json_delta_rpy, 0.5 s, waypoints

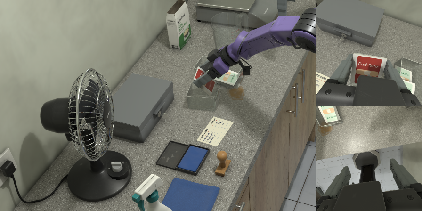R 472 -127 259, 0 0 -100, 0 -100 0, 94. L 681 168 126, 75 14 -65, 18 -98 0, 72. Camera 6 1448 1229, 43 -63 -64, -88 -45 -15

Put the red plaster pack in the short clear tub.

{"right": {"position": {"x": -0.2, "y": 0.1, "z": 0.1}}, "left": {"position": {"x": -1.6, "y": 0.0, "z": -35.8}, "grip": 0.73}}
